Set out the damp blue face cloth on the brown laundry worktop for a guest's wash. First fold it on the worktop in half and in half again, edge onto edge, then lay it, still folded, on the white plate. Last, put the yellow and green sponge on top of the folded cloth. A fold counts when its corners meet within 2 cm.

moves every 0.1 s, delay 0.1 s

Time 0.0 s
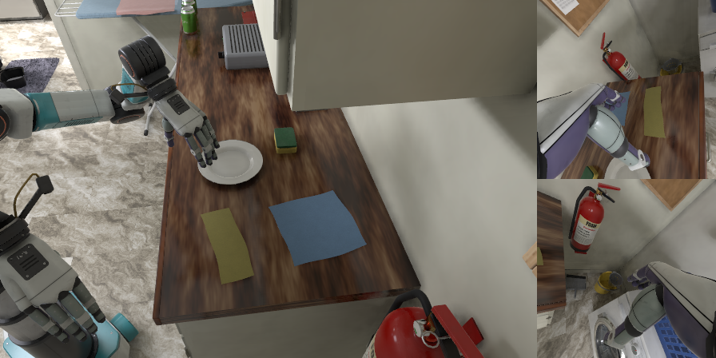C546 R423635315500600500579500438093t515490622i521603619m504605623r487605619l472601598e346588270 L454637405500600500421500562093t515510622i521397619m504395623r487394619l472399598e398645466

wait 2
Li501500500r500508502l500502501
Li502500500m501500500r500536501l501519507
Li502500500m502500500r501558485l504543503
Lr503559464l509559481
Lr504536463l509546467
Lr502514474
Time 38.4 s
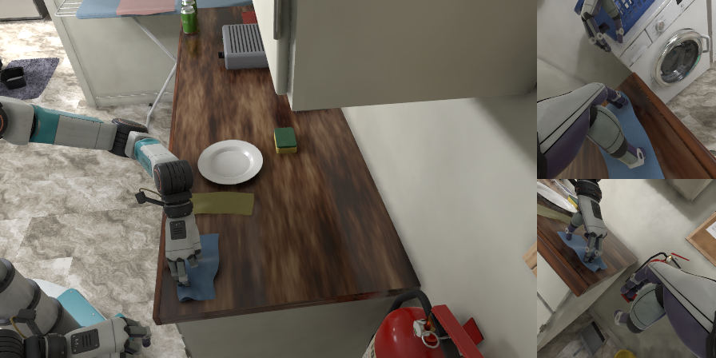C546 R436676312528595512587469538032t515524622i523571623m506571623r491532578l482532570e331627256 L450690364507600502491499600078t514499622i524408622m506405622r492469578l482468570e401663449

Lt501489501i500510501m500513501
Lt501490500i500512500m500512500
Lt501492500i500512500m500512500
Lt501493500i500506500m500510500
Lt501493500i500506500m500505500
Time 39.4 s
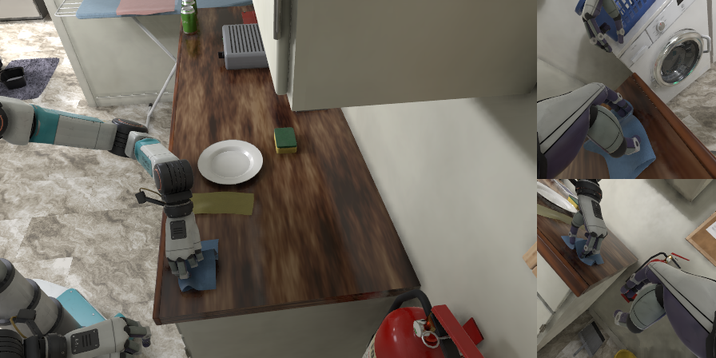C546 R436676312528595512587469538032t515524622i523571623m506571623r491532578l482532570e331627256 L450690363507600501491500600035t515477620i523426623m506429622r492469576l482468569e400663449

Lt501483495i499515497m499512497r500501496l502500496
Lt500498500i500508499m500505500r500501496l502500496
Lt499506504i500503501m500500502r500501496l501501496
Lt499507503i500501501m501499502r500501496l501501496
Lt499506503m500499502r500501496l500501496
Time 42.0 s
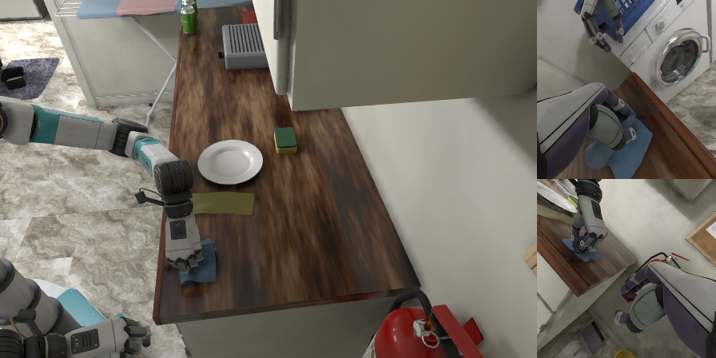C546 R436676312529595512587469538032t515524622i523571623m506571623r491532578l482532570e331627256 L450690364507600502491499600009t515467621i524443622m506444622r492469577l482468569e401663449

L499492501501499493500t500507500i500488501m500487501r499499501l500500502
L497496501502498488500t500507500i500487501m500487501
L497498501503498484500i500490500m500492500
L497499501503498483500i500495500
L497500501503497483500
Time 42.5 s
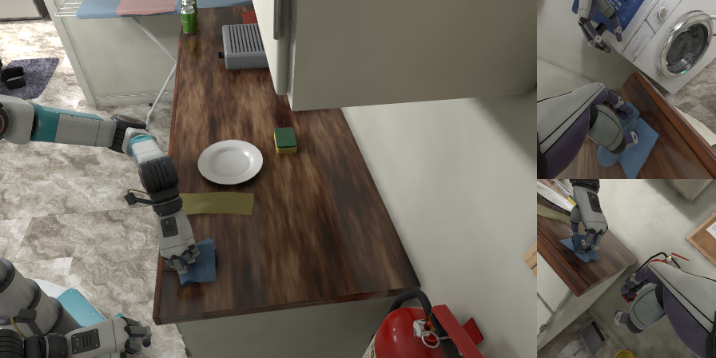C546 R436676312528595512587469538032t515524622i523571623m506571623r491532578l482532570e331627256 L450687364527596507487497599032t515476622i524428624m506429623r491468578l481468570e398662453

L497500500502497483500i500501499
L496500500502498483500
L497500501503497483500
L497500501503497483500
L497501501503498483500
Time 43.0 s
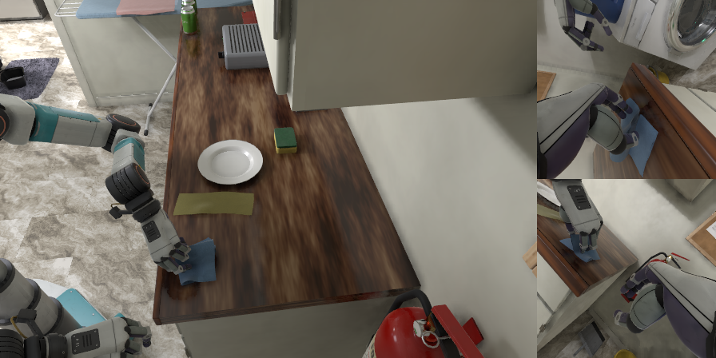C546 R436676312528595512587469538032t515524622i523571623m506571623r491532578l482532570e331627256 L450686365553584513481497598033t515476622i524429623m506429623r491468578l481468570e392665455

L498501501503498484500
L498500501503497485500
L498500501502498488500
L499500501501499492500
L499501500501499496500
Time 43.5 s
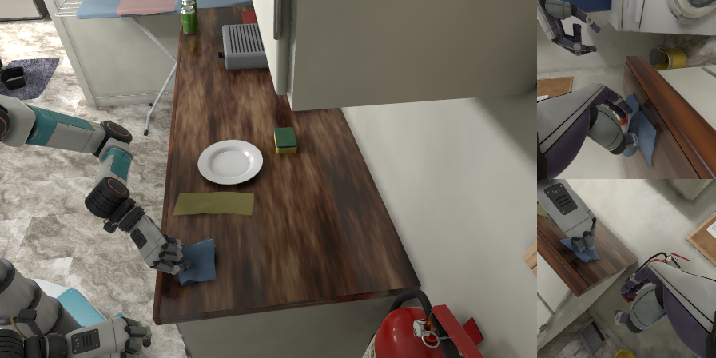C546 R436676312528595512587469538032t515524622i523571623m506571623r491532578l482532570e331627256 L449686366575563519476499597033t515476622i524429623m506429623r491468578l481468570e383672455

L500500500
hold
hold
hold
L500500501492500498500t500498500i500501500m500502500
L501501502485500496500t500499500i500499500m500501500
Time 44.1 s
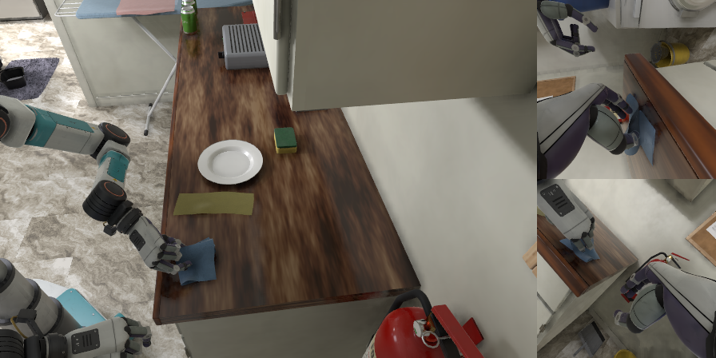C546 R436676312528595512587469538032t515524622i523571623m506571623r491532578l482532570e331627256 L449686366576562520475499597033t515476622i524429623m506429623r491468578l481468570e382673455

L500503503483500496500t501491498i500504500m500505499r500501498l501500499
L501502502485500496500t500499500i500501500m500502500r501500500l501500500
L501501501492500497500t500499500m500501500
Lt500492498i499504499m500505499r500500498l501500499
Lt500501500i500502500m501500500r499500500l500499501
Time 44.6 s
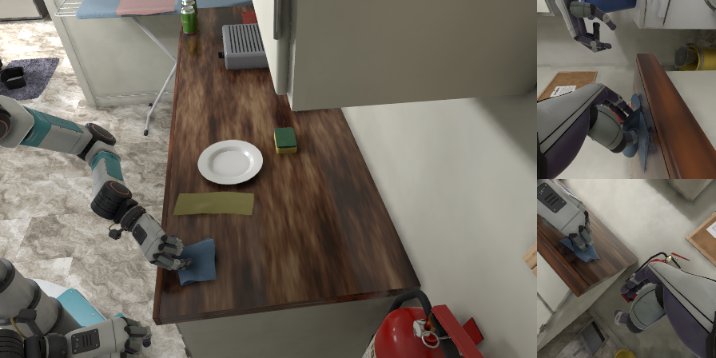C546 R436676312528595512587469538032t515524622i523571623m506571623r491532578l482532570e331627256 L450686366580560505476525594026t515472622i524430623m506432623r492469578l482468570e369676458

Lm500499500
hold
hold
hold
Lt500498500i500502500m500502500l501500500
Lt500496500i500504500m500504500
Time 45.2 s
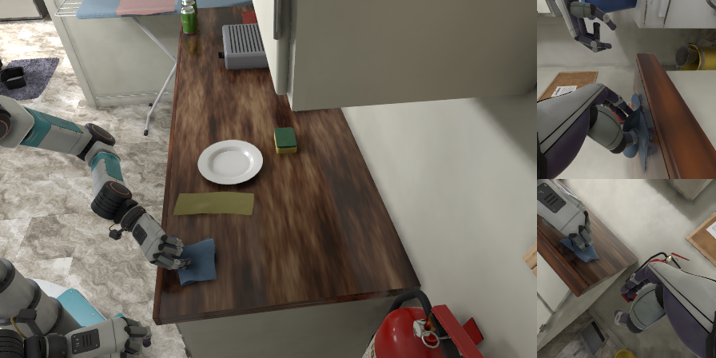C546 R436676312528595512587469538032t515524622i523571623m506571623r491532578l482532570e331627256 L450687366580560505476525594026t515473622i524432623m506432623r491468578l481467571e369676458

Li500504500m500504500
Lt500496500i500505499m500504500
Lt500497500i500505499m500504500
Lt500497500m500504500
Lt500497500i500501500m500504500
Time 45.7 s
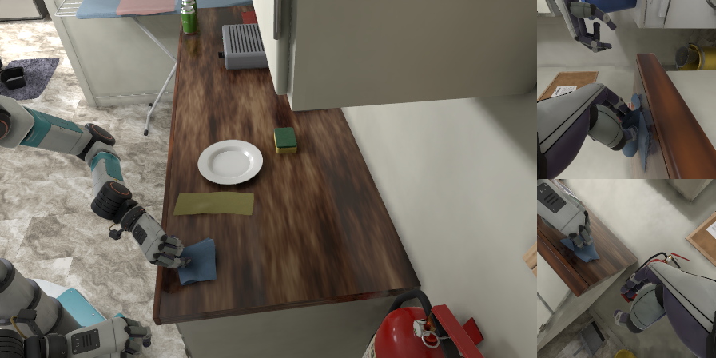C546 R436676312528595512587469538032t515524622i523571623m506571623r491532578l482532570e331627256 L450687366580560505476525594013t516467622i524440622m506439623r491468578l482468570e369676458

Lt499496500m500504500
Lm500504500
Lt500496500m500504500
Lt500496500i500497501m500505500
Lt500496500i500496501m500505500
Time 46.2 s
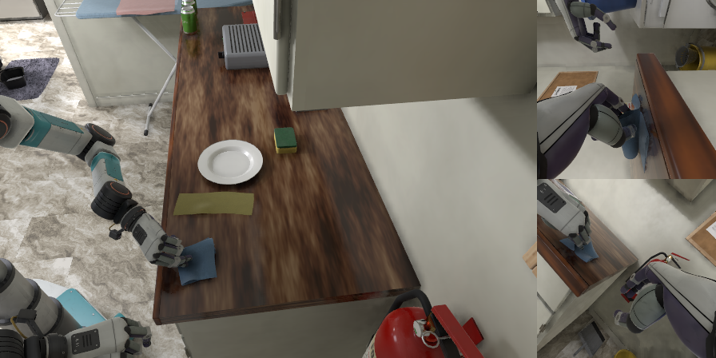C546 R436676312528595512587469538032t515524622i523571623m506571623r491532578l482532570e331627256 L450687366580560505476525594007t515463622i524440622m506444623r491468578l482468570e369676458

Lt500495500m500506500
Lt500494499m500508499
Lt500493499
Lt501488496i499506499m499509496r500501498l501500500
Lt503476490i498513497m498515492r501501496l501501497
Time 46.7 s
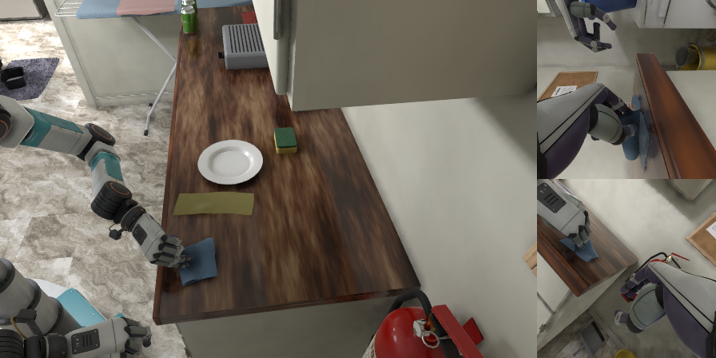C546 R436676312528595512587469538032t515524622i523571623m506571623r491532578l482532570e331627256 L450687366580560505476525594007t515463624i524436623m507446626r491468578l482468570e369676458

Lt504467482i498517495m497520488l502501496
Lt504467482i498513495m497521488r500501496l502501496
Lt504467482i498511496r500501496l502500496
Lm496522488r500501496l501501496
Lr500501496l501501496
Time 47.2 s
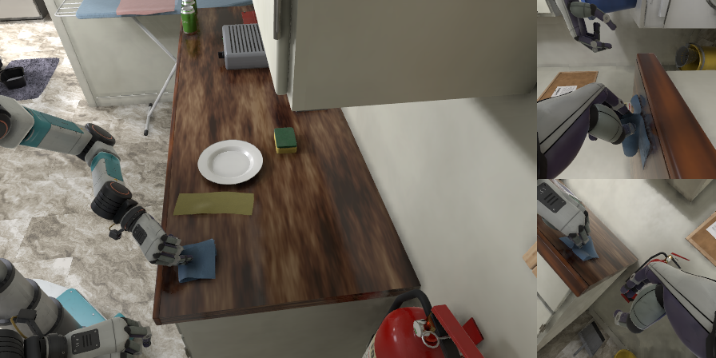C546 R436676312528595512587469538032t515524622i523571623m506571623r491532578l482532570e331627256 L450687366580560505476525594000t515461623i522445621m507446625r492470573l483469564e369676458

Lr500501496l501501496
Lr500501496
L500498500499500501500r500501496l500500498
L502495501499500504500r500501496
L506490501499499507500r500500496l500499499
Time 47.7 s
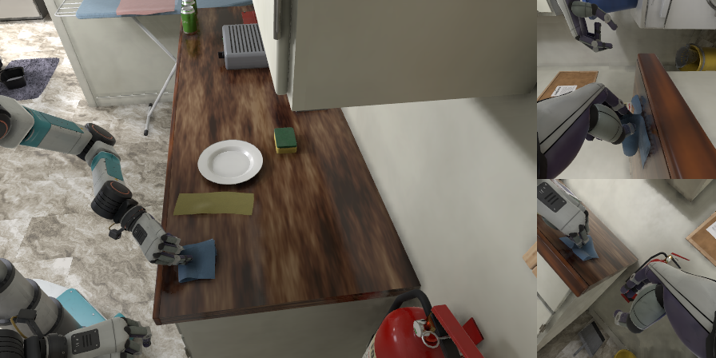C546 R436676312528595512587469538032t515524622i523571623m506571623r491532578l482532570e331627256 L450686366579561504476525594000t515461623i522445621m507446625r492472568l483470559e369676458

L509485501499499511500l500499499
L511480501499498515500r500500497
L513476502498498517500r500500497
L515475502498498518500l501500500e537477497
L516475503498497519500
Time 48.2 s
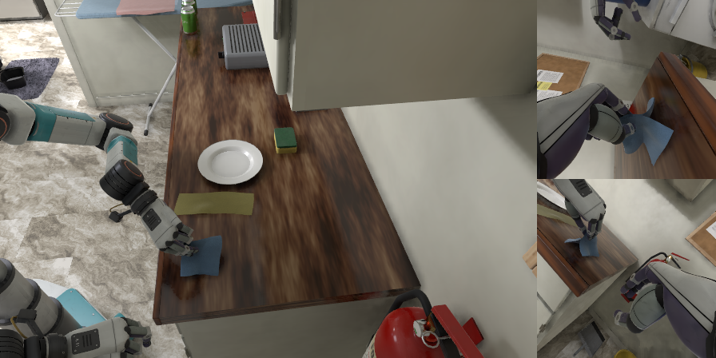C546 R436676312528595512587469538032t515524622i523571623m506571623r491532578l482532570e331627256 L457676367558581505466519592000t515461623i522445621m507446625r492472564l483469557e390664458

L518476504497495518500
L522477505496492516500
L526480505495490514500
L529485506494487511500
L530489507494484507500
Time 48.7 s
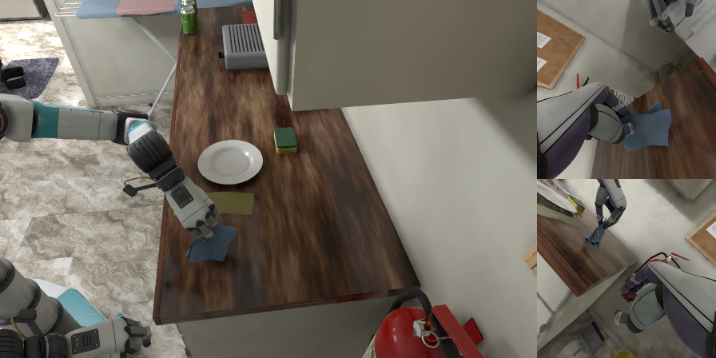C546 R436676312528595512587469538032t515524622i523571623m506571623r491532578l482532570e331627256 L469665369531595505446514583000t515461623i522446621m508446626r492472564l483469556e404656452

L531492508494483504500
L531494508494482502500
L531495508495482501500
L531495507495482501500
L531495507495482502500
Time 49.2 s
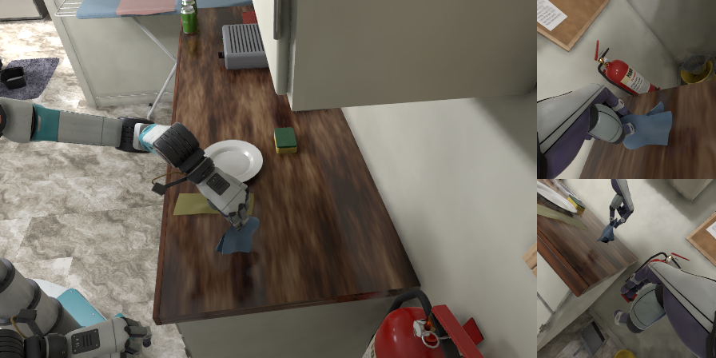C546 R436676312528595512587469538032t515524622i523571623m506571623r491532578l482532570e331627256 L484662373524597504423517561000t515461623i522446621m508446626r492472564l483469556e409657445

L531495508495482502500
L530495508495482501500
L530494508495482501500
L530495508495482501500
L529495508495483501500
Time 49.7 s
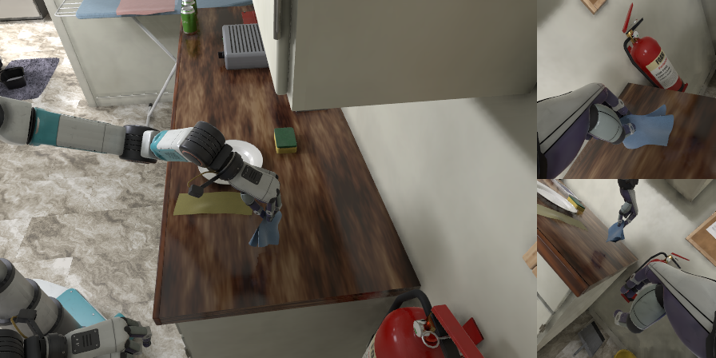C546 R436676312528595512587469538032t515524622i523571623m506571623r491532578l482532570e331627256 L503659378519598501405518526000t514461623i522446621m508445626r492472564l483469556e417656431

L526496507496486501500
L520497505497489501500
L513497503498492500500
L508498502498495499500
L503499501
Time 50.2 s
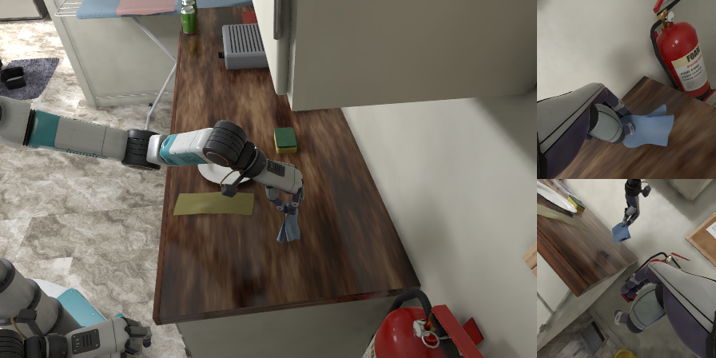C546 R436676312528595512587469538032t515524622i523571623m506571623r491532578l482532570e331627256 L513658380517599498402517506000t514461623i522446621m508445626r492472564l483469556e421653424

L500499501500499500500
hold
hold
hold
hold
hold
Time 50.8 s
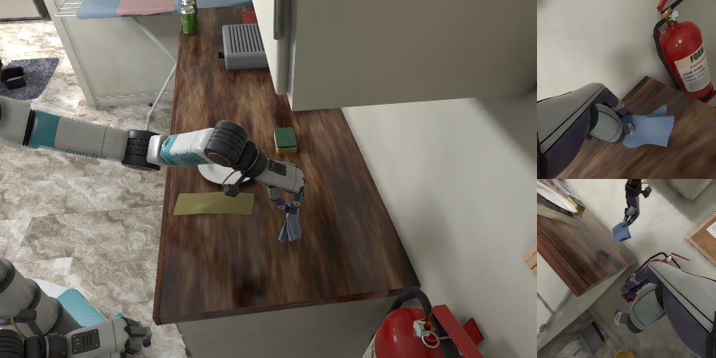C546 R436676312528595512587469538032t515524622i523571623m506571623r491532578l482532570e331627256 L514658380517599498402517505000t514461623i522446621m508445626r492472564l483469556e421653424

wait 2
L501501498501499497500
L502504495503498494500
L503507491504497491500
L504509489505496487500
L500513487505496485500
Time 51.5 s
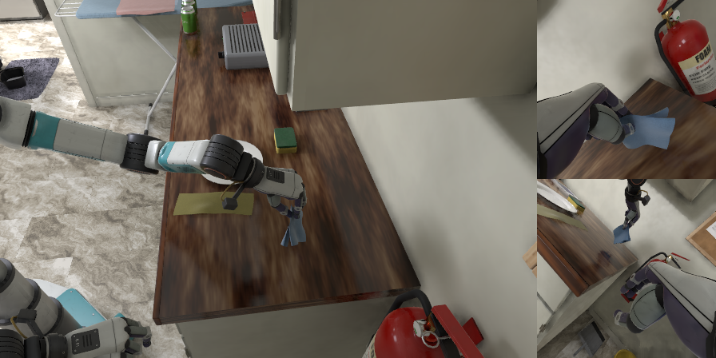C546 R436676312528595512587469538032t515524622i523571623m506571623r491532578l482532570e331627256 L515660378528596504404527503000t514461623i522446621m508445626r492472564l483469556e420655423

L493515486505496485500
L482515490503497489500
L473513494501498493500
L469512497500499495500
L468512497500499497500
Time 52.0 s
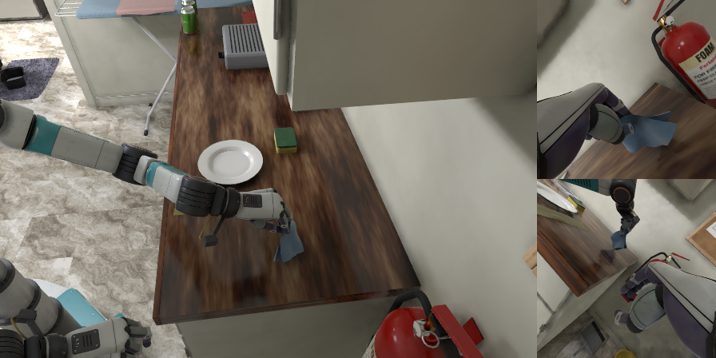C546 R436676312528595512587469538032t515524622i523571623m506571623r491532578l482532570e331627256 L507668372547588511412547500000t514461623i522446621m508445626r492472564l483469556e412665424

L468513497500499497500
L469514498499500497500
L470515498499500498500
L470515498500500498500e482511512
L470516498500500497500e481510512
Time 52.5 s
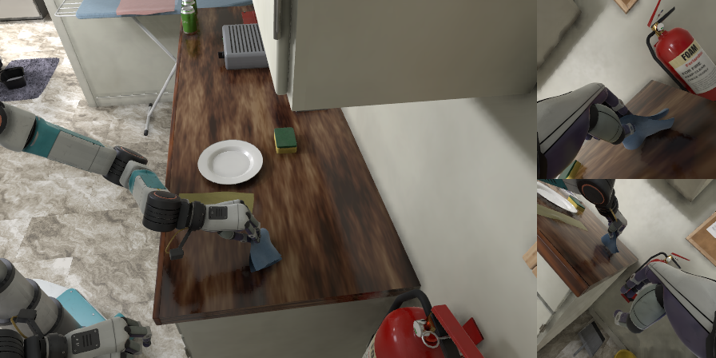C546 R436676312528595512587469538032t515524622i523571623m506571623r491532578l482532570e331627256 L490676371552585510415552499000t514461623i522446621m508445626r492472564l483469556e401674431

L470516498499500497500e480511511
L469516498499500497500
L470515498500500496500
R500499500 L472512498499500496500
L476510498499500497500
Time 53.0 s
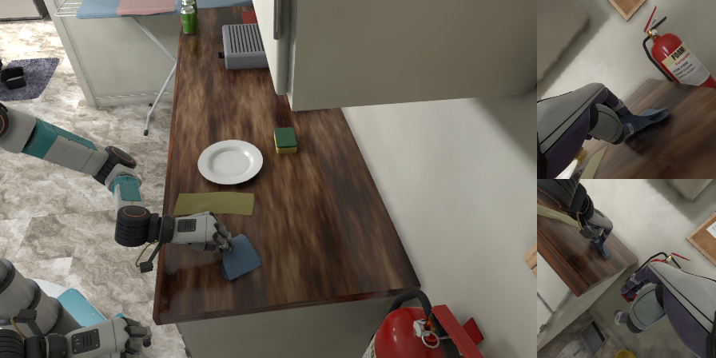C546 R436676312528595512587469538032t515524622i523571623m506571623r491532578l482532570e331627256 L474684370558581509419558498000t514461623i522446621m508445626r492472564l483469556e389680437

L483508499
L489505499500500499500
L494502500
L498501500
hold
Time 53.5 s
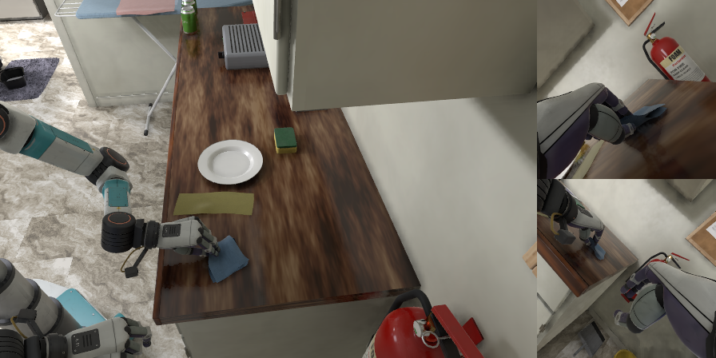C546 R436676312528595512587469538032t515524622i523571623m506571623r491532578l482532570e331627256 L467687369560579508420561498000t514461623i522446621m508445626r492472564l483469556e383683438

hold
Ll500500501
Lt504478489i500504499m498514492r499499502l500500502
Lt502499496i501492501m499494498r499499505l500499509
Lt501514499i501488502m498485499r499498511l500500510
Lt501517500i501485501m497486498r500498507l500499510
Li501488500m498490498r500498505
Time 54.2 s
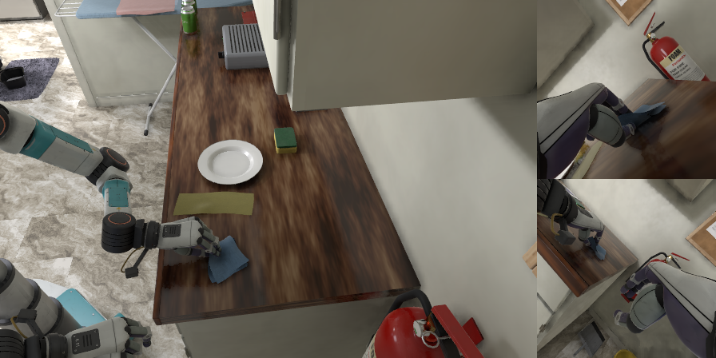C546 R436676312528595512587469538032t515524622i523571623m506571623r491532578l482532570e331627256 L467687369560580508420560498010t515463621i523439623m508438625r492471571l483469563e383683438

Lt500506501i500495500r500499503l500498504
Lt500504501m500499500l500499502
Lt500504501r500500501l500499502
Lt500505501
L500499500
Lt500506501
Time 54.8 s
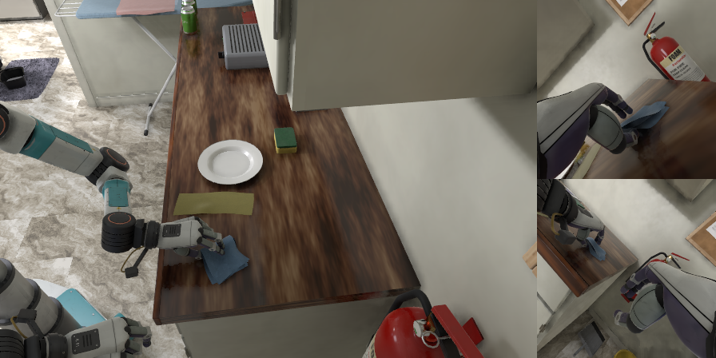C546 R436676312528595512587469538032t515524622i523571623m506571623r491532578l482532570e331627256 L467687369560580508420560498030t515474621i524429623m507428623r492469578l482468570e383683438

L499499501
L497499500
L494499500t500505501
L490499499
L487499499
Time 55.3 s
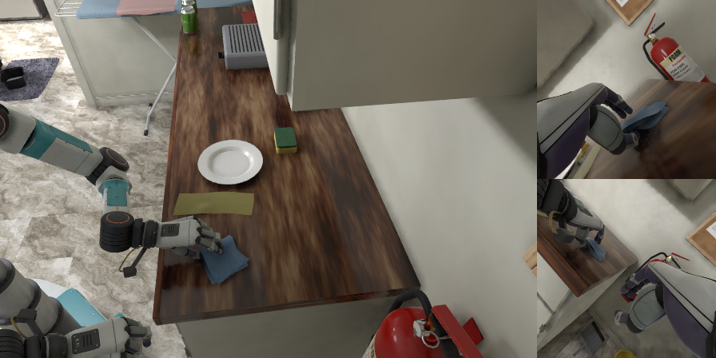C546 R436676312528595512587469538032t515524622i523571623m506571623r491532578l482532570e331627256 L465686369560580508420560498033t515477622i524429623m507428623r492468578l482468570e382683439

L486500499
L487500499e496500503
L490500499t499502500
L495500500
L497501500
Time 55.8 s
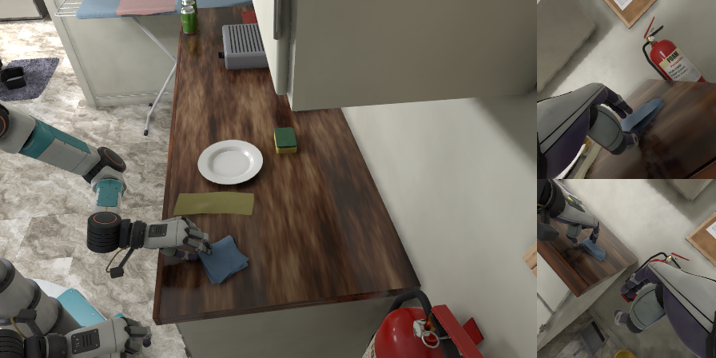C546 R436676312528595512587469538032t515524622i523571623m506571623r491532578l482532570e331627256 L459686369560579508420560498034t515477622i524429623m507428623r492468578l482468570e380683440

L499500500t500501501
Lt500501501
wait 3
Lt500501500
L502500500
L503500500500501500500
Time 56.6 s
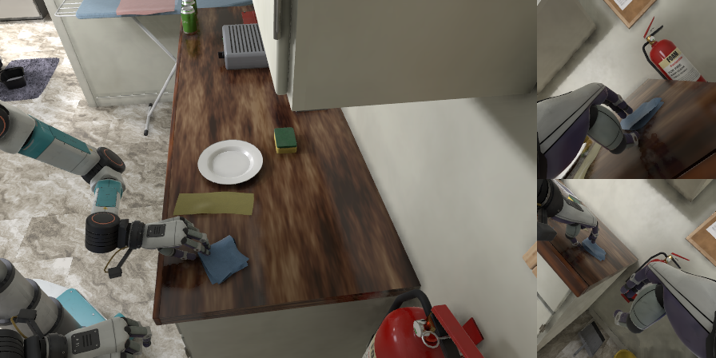C546 R436676312528595512587469538032t515524622i523571623m506571623r491532578l482532570e331627256 L458686369560580508420560498033t515477622i524429623m507428623r492468578l482468570e379684440

L506500501
L508500501500502500500
L510500501t501501500
L511500501500502500500
L511499500500503500500
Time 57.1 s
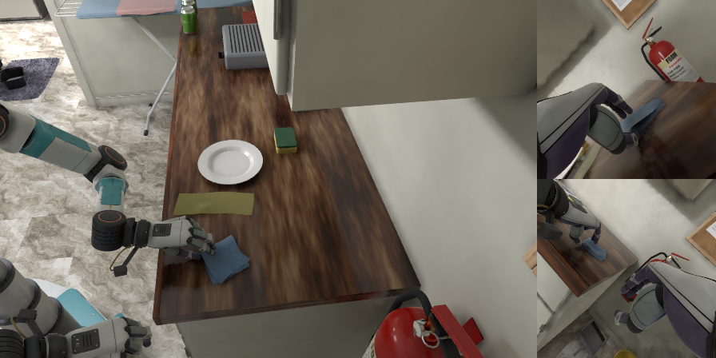C546 R436676312528595512587469538032t515524622i523571623m506571623r491532578l482532570e331627256 L462686369560580507420560500033t515477622i524429623m507428623r492468578l482468570e381682440

L510499500t500500499
L509500501500502500500
L508499501
L505499501t500500501
hold
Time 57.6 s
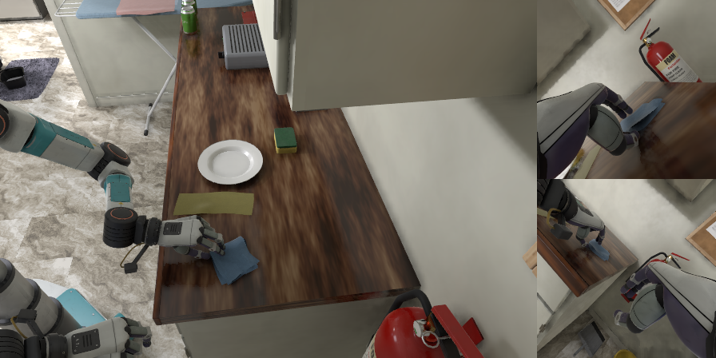C546 R436676312528595512587469538032t515524622i523571623m506571623r491532578l482532570e331627256 L468686369560580505420560503033t515476621i524429623m507428623r492468578l482468570e384680441

hold
Lt500499500
L500500500499501501500t500500499i500499500
L502499500499502505500t500503500i500497500m500497500
L503497500498503511500i500497500
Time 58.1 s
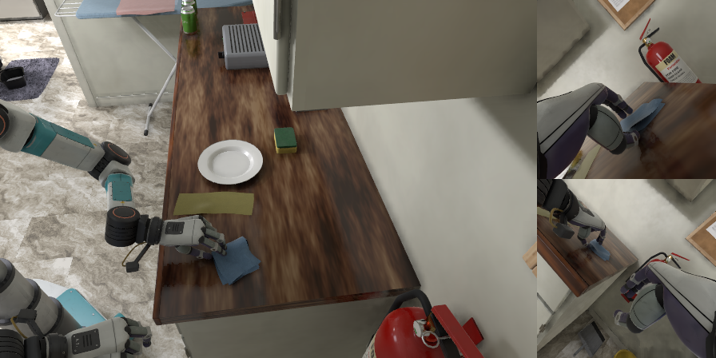C546 R436676312528595512587469538032t515524622i523571623m506571623r491532578l482532570e331627256 L468686369559581503419559504033t515476622i524428623m507428623r492468578l482468570e384680442

L503498500499504515500
L503501500500504517500e519488501
L504502500501504517500
L504502501502504517500
L503502500501503516500
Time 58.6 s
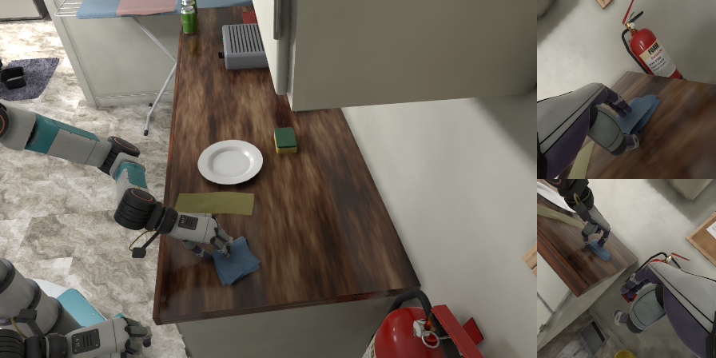C546 R436676312528595512587469538032t515524622i523571623m506571623r491532578l482532570e331627256 L469687369533594500406533510039t515479622i524426623m507425623r492468578l482468570e392675442

L503502500501503515500
L503503500502503513500
L503502500501502510500
L501501500501501506500
hold
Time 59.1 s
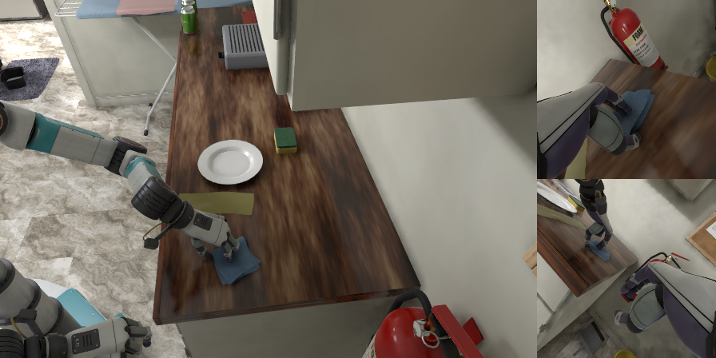C546 R436676312528595512587469538032t515524622i523571623m506571623r491532578l482532570e331627256 L470689369509600502401508515039t515479622i524426623m507425623r492468578l482468570e400671438

hold
hold
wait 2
L503500499500499503500t500495500i500505500m500505500
L505500499501499507500t500488497i500508499m499507498r500501498l501500499
L505499499502499511500t502477493i499513498m499512496r500501496l501501496
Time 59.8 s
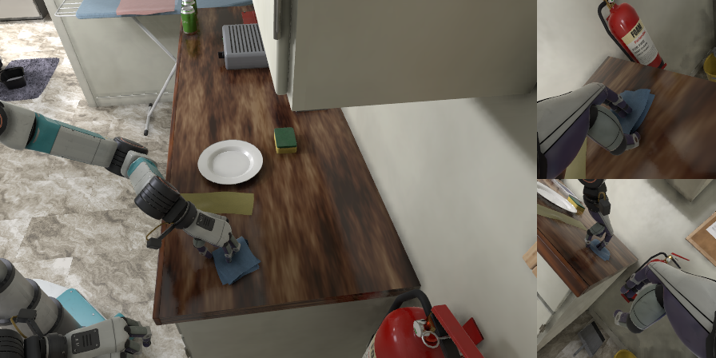C546 R436676312528595512587469538032t515524622i523571623m506571623r491532578l482532570e331627256 L471689369505600503401505514034t515477622i524429623m507428623r492469578l482468570e401671437

L504497499502499514500t502476491i499513497m499512495
L503497499502500515500t501488496i499507498m500507498r500501496l502501496
L503497500502500516500t500501501i500502500m500501501r500501496l502500496
L503497500502499515500t499505503i500499501m500499502r500501496l501500496
L503497499501499513500t499506503m500498502r500501496l501501496
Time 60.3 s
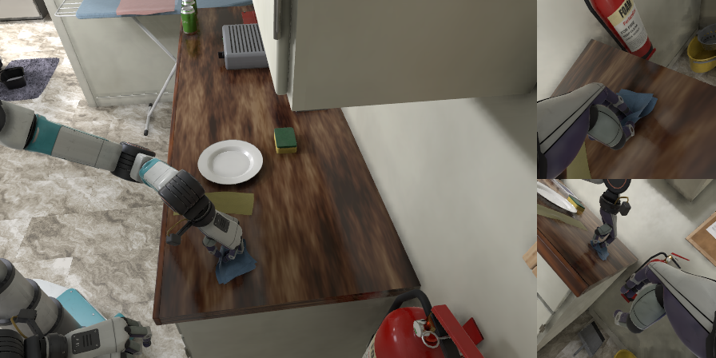C546 R436676312528595512587469538032t515524622i523571623m506571623r491532578l482532570e331627256 L472688368477597507404477513006t516459617i523439621m506438620r492470573l484469563e409667428

L501498500501500507500r500501496l500500497
Lt500503502r500500496l500500499
L500499501500500500500t500503501r500500498l500500502
Lr500499501l500500504
R500500500 Lt500502501i501499501r499499503l500499505
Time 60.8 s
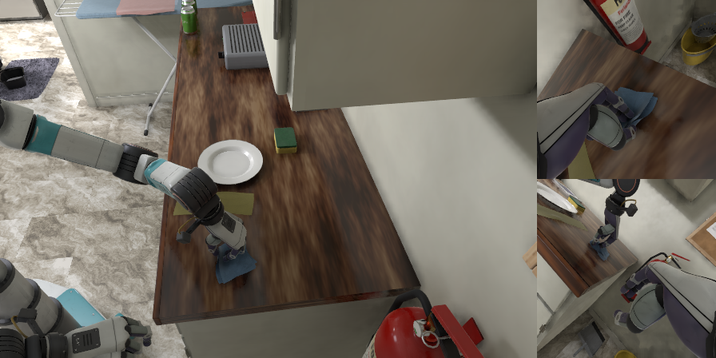C546 R436676312528595512587469539032t515524622i523571623m506571623r491532578l482532570e331627256 L472687369468595508406468512013t515466621i523438622m506436622r492471569l483469561e412665424

R500500499 Lr499499503l500499505
Lt500501501r500500503l500499504
Lr500500502l500499504
Li500501500
L499500501500500498500r500500501
L498500501499500494500l500500502
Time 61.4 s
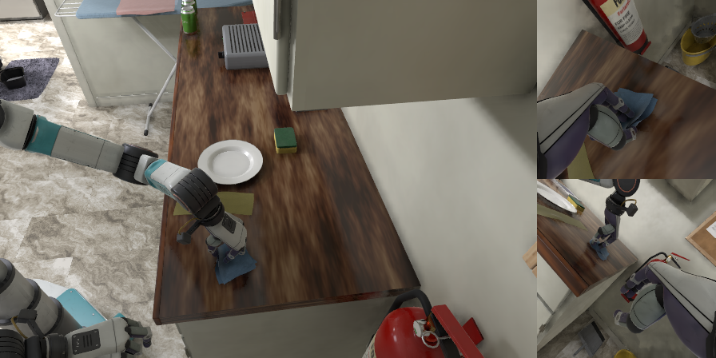C546 R436676312528595512587469538032t515524622i523571623m506571623r491532578l482532570e331627256 L472687368468595508406468512016t515468622i524438623m506436622r492470575l482468567e413665424

L498500501499500490500
L497501501499500486500
L497502501498501483500
L497502501497501482500t500503500i500497500m501498501r500499502l500499502
L497502501497501482500t500506500i500493500m501495501
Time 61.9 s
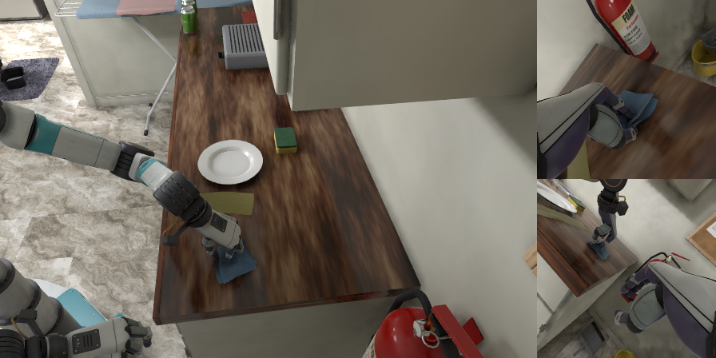C546 R436676312528595512587469538032t515524622i523571623m506571623r491532578l482532570e331627256 L472688368493600505401492514016t515468622i524438623m506436622r492470576l482468568e405669433

L498501500498500488500t500506500i500493500m500494501l500499502
Lm500496500
L500500500500500499500
hold
hold
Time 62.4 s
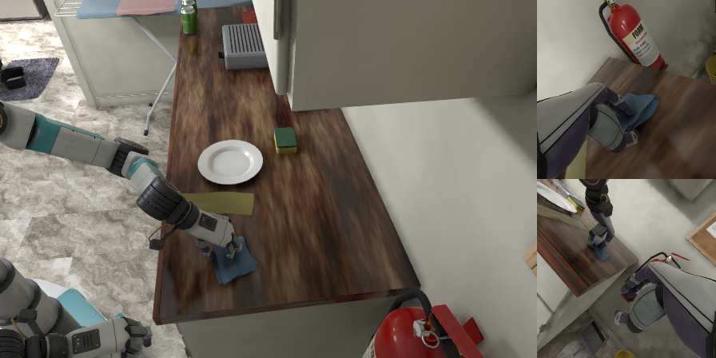C546 R436676312528595512587469538032t515524622i523571623m506571623r491532578l482532570e331627256 L472689368508600503401507514028t515474622i524431623m506431623r492469578l482467570e401671436

hold
L500499501500500502500
L499499502500500503500
L499500501499500496500
R501500500 L500502500499500490500
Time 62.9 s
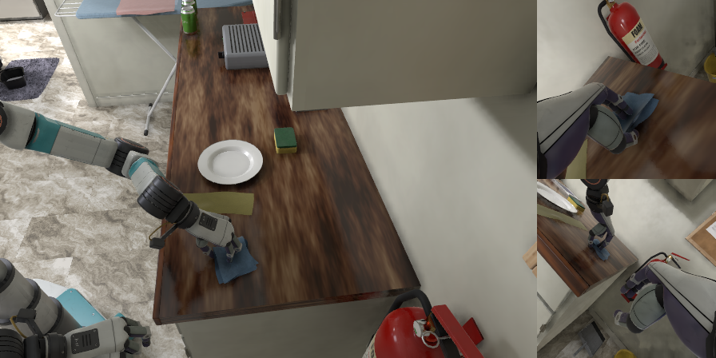C546 R436676312529595512587469538032t515524622i523571623m506571623r491532578l482532570e331627256 L472689369506600502401506514029t515474622i524431623m506430623r492469578l482467570e401671437

L499501500499500492500
hold
hold
L503502500500501499500t500499500i500501500m500501500
L504503500500501497500t500495500i500504500m500505500
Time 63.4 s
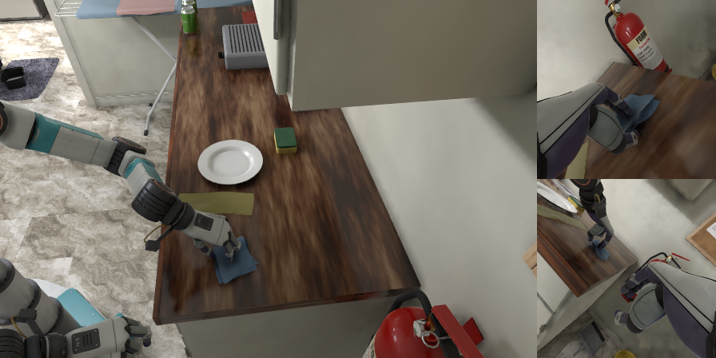C546 R436676312528595512587469538032t515524622i523571623m506571623r491532578l482532570e331627256 L472689369516599501402515514029t515474622i524431623m506430623r492469578l482467570e399672439

L504504500
L504504499500500498500i500504500m500505500
R501500500 L504503499500500498500t500497501i500504500m500505500
L503503500500500498500i500504500m500505500
L503503500t500497500i500505499m500505500
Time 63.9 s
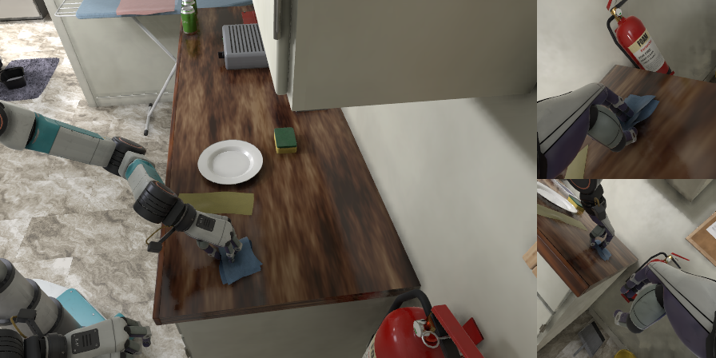C546 R436676312528595512587469538032t515524622i523571623m506571623r491532578l482532570e331628256 L474689368520598501403519515018t515469621i524436623m506437623r492469578l482467570e399672439

L503503500500500499500t500496500i500505499m500505500
Lt500496500m500505500
Lt500496500i500501500m500505500
Lt500496500i500501500m500506500
Lt500495500i500504499m500507499
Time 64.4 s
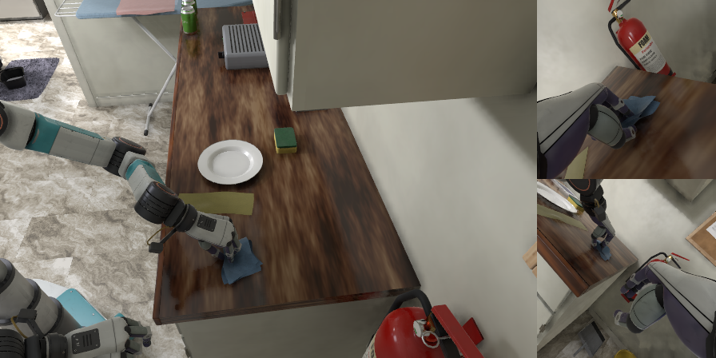C546 R436676312528595512587469538032t515524622i523571623m506571623r491532578l482532570e331627256 L475689368521598500403521515008t515465622i524442622m507443624r492469578l482467570e399672439

Lt500494500i500505499m500508499
Lt500495499i500505498m499503498
Lt500498499i500505499
hold
Li499504499
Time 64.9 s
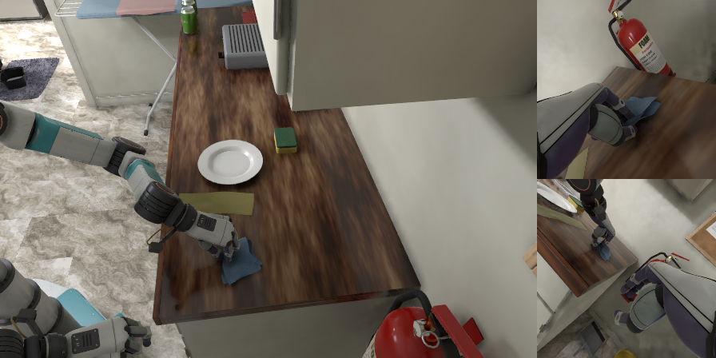C546 R436676312528595512587469538032t515524622i523571623m506571623r491532578l482532570e331627256 L475689368522598500403521515005t515465623i525447621m506445624r492469578l482467570e399672439

Lt501492498i499502499m500505498
L500503501500500500500t502481493i497507497m499510495r500501497l501501498
L499500501500500496500t504471486i496511495m499515492r500501496l501501496
L499497501500500494500t504468483i496513494m498517491r500501496l502501496
L499496500499500496500t505469484i497513494m501515492r500501496l502500496
